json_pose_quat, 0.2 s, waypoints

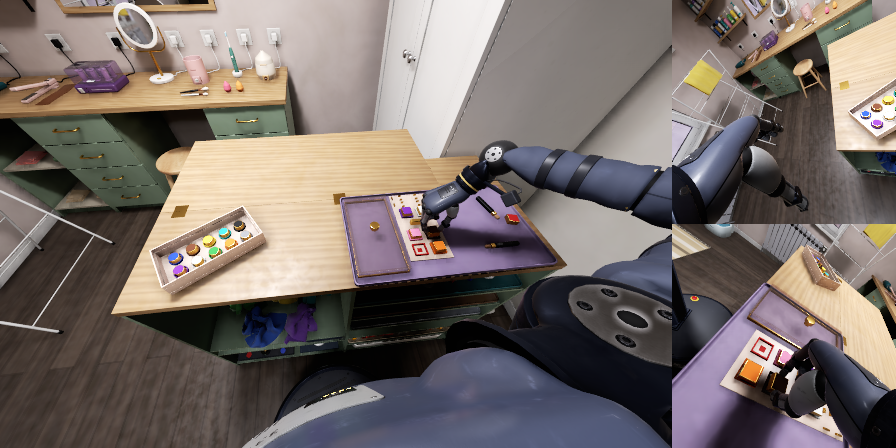R 375 -418 34, -11 -6 -99, 32 94 -9, 13, tips 16 26 124, 15 64 125, 7 45 63, -11 43 56, -22 42 51. L 381 421 309, 0 0 -100, -97 -26 0, 96, tips 15 12 123, 21 -106 124, 4 -106 125, -13 -107 122, -28 -104 102. Camera 120 -28 532, 58 -23 -78, -37 -93 0
{"right": {"position": [0.375, -0.418, 0.034], "rotation": [0.048, -0.163, -0.985, 0.037], "gripper": 0.013, "thumb": [0.016, 0.026, 0.124], "index": [0.015, 0.064, 0.125], "middle": [0.007, 0.045, 0.063], "ring": [-0.011, 0.043, 0.056], "little": [-0.022, 0.042, 0.051]}, "left": {"position": [0.381, 0.421, 0.309], "rotation": [0.001, -0.794, 0.608, -0.002], "gripper": 0.096, "thumb": [0.015, 0.012, 0.123], "index": [0.021, -0.106, 0.124], "middle": [0.004, -0.106, 0.125], "ring": [-0.013, -0.107, 0.122], "little": [-0.028, -0.104, 0.102]}}

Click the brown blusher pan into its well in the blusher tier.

{"right": {"position": [0.372, -0.419, 0.028], "rotation": [0.004, -0.164, -0.987, 0.002], "gripper": 0.000, "thumb": [0.017, 0.041, 0.120], "index": [0.018, 0.049, 0.121], "little": [-0.021, 0.041, 0.051]}}
